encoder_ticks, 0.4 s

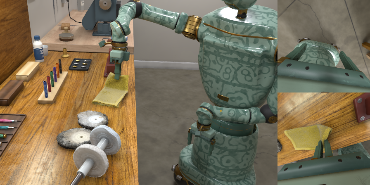R joints 134 58 -119 101 127 -88 122, 567 -325 863, 11 6 -99, -84 -53 -13, 8. L joints 10 -1 -51 96 30 -112 87, 285 -14 496, 0 0 -100, 0 -100 0, 110. Torso joints 160. Camera 1324 487 1343, -66 -60 -45, -69 73 5
3574,2711,695,3198,3493,1042,3442,8,2162,2032,1465,3135,2386,772,3042,110,160

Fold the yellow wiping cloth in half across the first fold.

3547,2544,723,2999,3585,994,3420,7,2162,2032,1466,3135,2387,772,3041,110,160
